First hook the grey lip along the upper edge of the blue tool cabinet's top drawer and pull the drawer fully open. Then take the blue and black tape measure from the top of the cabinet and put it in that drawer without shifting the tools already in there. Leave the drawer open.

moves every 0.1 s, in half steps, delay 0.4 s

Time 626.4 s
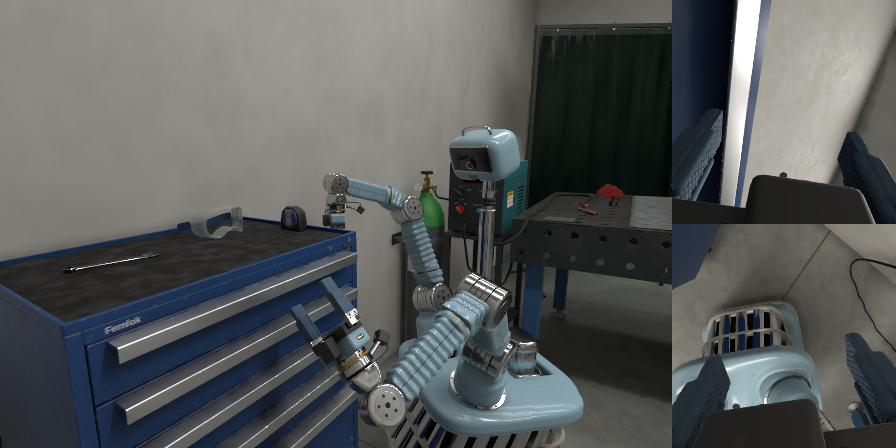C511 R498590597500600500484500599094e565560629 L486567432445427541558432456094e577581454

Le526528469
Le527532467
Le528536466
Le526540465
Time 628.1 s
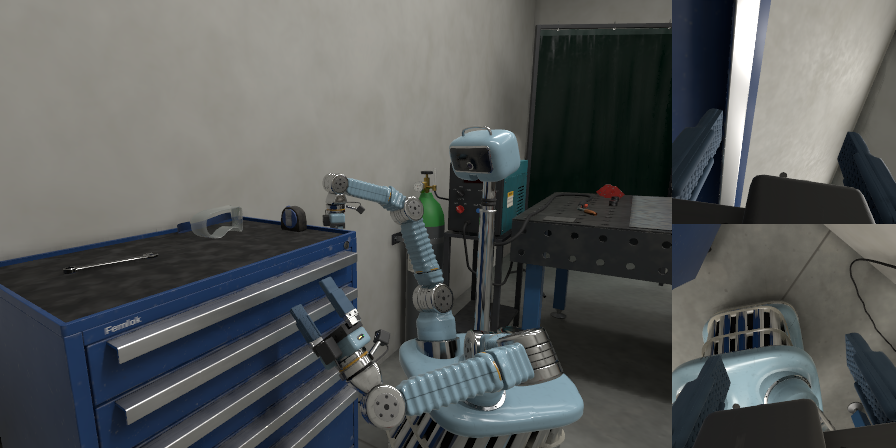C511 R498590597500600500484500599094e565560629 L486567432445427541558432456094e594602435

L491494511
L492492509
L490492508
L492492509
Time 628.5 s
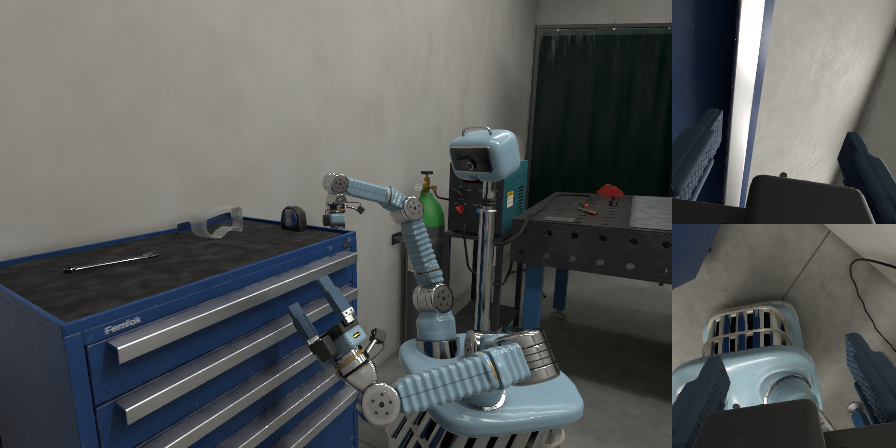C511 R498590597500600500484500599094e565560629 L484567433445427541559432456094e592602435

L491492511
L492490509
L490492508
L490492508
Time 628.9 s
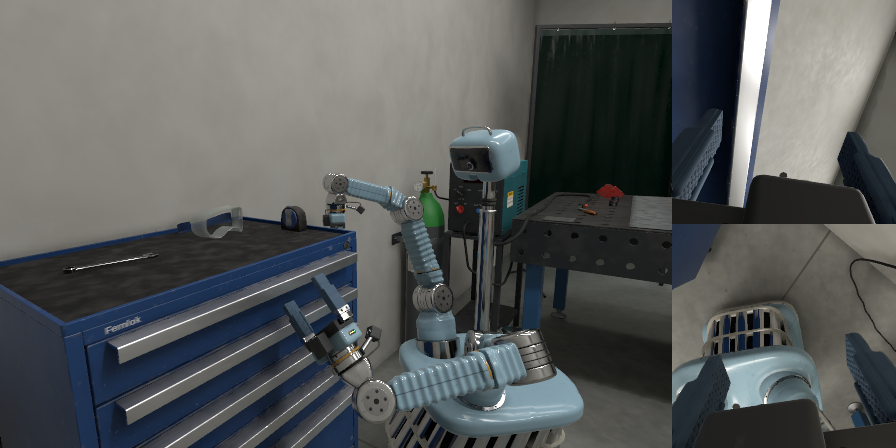C511 R498590597500600500484500599094e565560629 L482566435445427541559432456094e591602435

L492492509
L492490509
L493488507
L493488507
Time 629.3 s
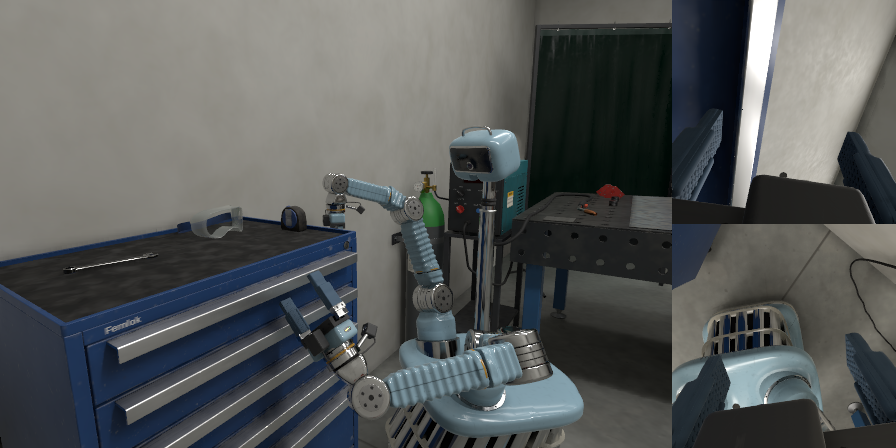C511 R498590597500600500484500599094e565560629 L480566436445427541559432456094e589602435

L495488509
L495488509
L496486507
L496484507
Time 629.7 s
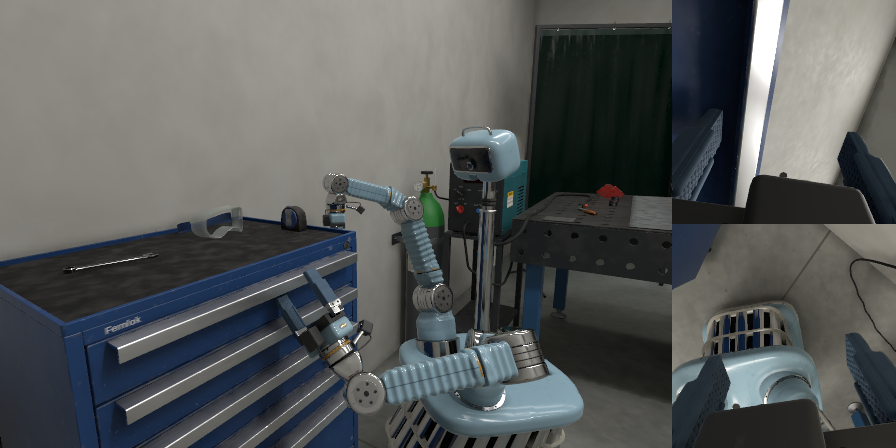C511 R498590597500600500484500599094e565560629 L478564437445427541559432456094e588602436

L497484505
L498482503
L501482503
L501482503
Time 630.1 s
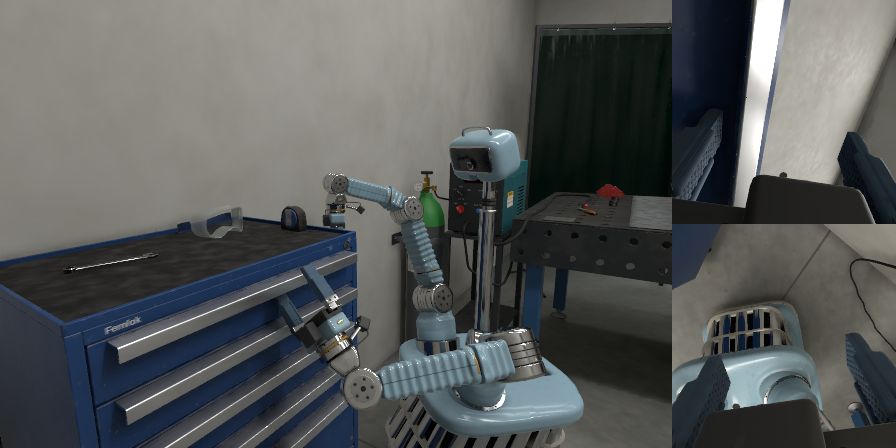C511 R498590597500600500484500599094e565560629 L477563438445427541559432456094e587602436

L502484504
L502484504
L502486504
L501488503
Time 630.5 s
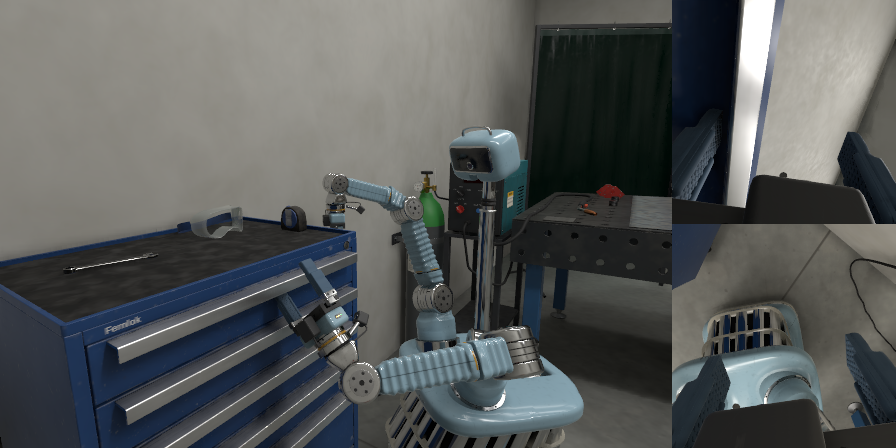C511 R498590597500600500484500599094e565560629 L477560439445427541559432457094e586601437

hold
hold
hold
L502496501
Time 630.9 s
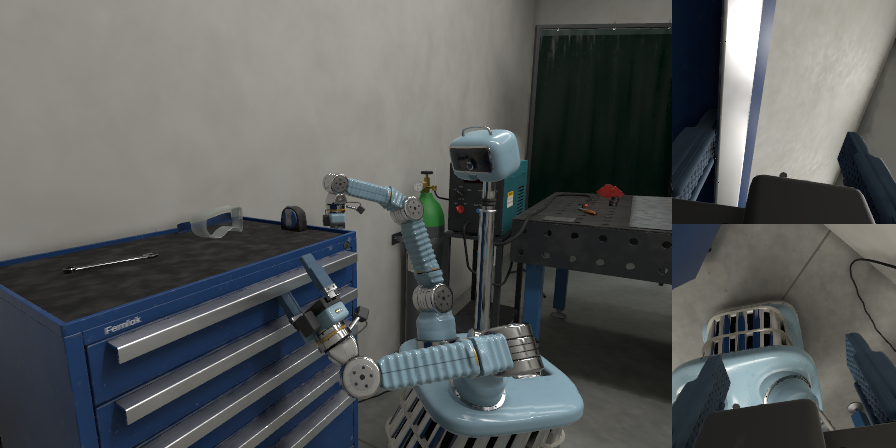C511 R498590597500600500484500599094e565560629 L477558439445427541559432456094e586600437

L503494499
L505494499
L507494497
L509494496
L511494493
L514494492
L517494492
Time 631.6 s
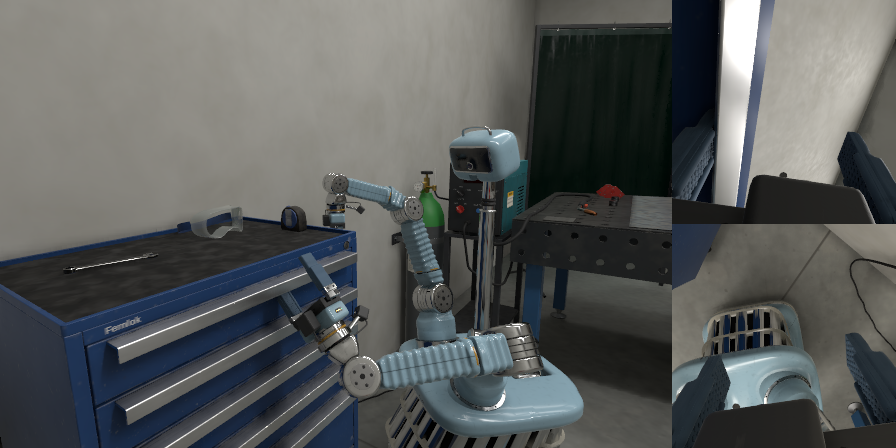C511 R498590597500600500484500599094e565560629 L477558439445427541559432456094e586600438

L521494489
L522494487
L521494489
L517494492
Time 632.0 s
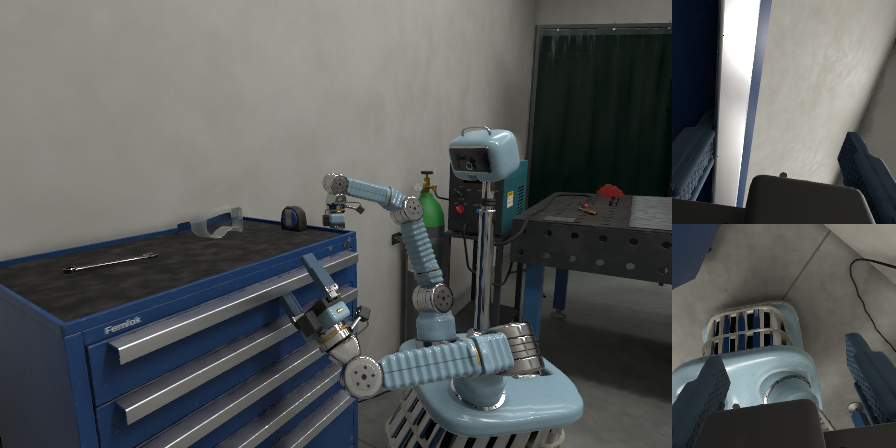C511 R498590597500600500484500599094e565560629 L477558438445427541559432456094e587599437

L514496492
L513496494
L513496494
L513496494
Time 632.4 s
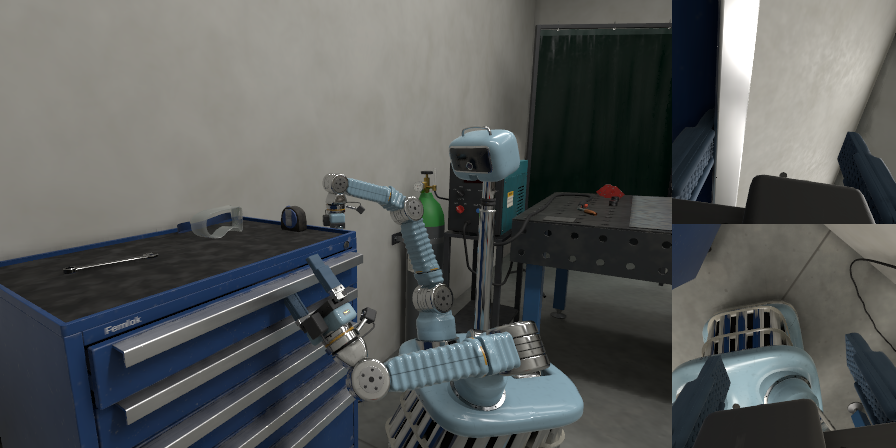C511 R498590597500600500484500599094e565560629 L480558436445427540559432457094e589599437

L514496492
L514496492
L514496492
L514496492
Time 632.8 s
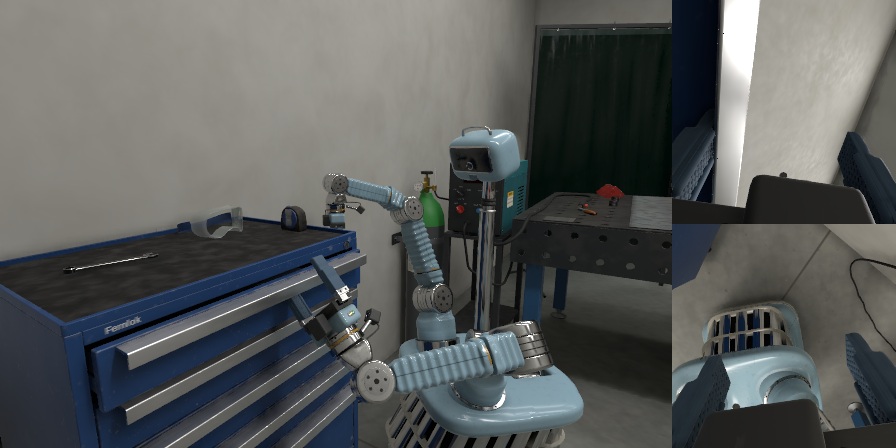C511 R498590597500600500484500599094e565560629 L482558435445427540559432457094e590598437

L511496493
hold
hold
hold
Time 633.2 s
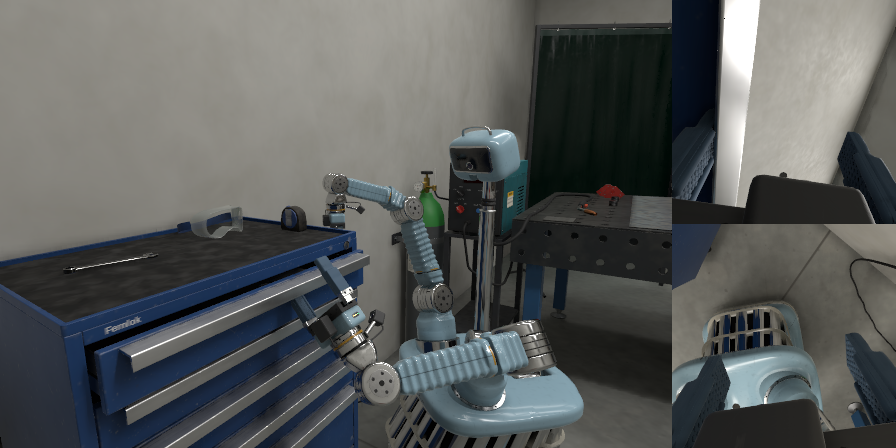C511 R498590597500600500484500599094e565560629 L484558433445427540559432456094e592598437

hold
L507496497
L513496494
L518494490
L523494486
L526494485500500500500
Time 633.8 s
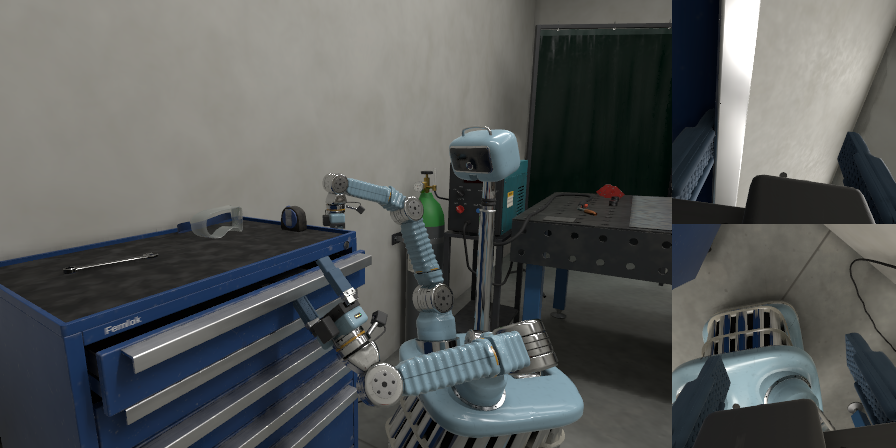C511 R498590597500600500484500599094e565560629 L485558433445427541559432456094e592598437

L529494483
L530494481
L533494480
L531494479
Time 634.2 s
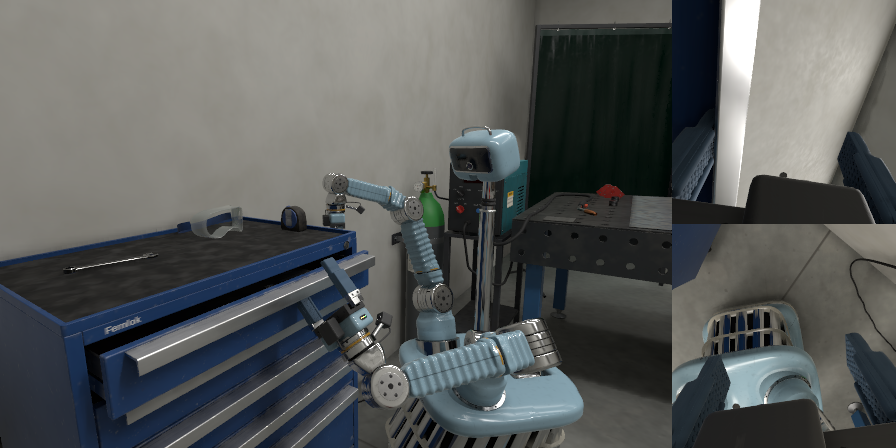C511 R498590597500600500484500599094e565560629 L488558431445427541559432456094e594598437

L532494478
L531494479
L532496478
L532496478
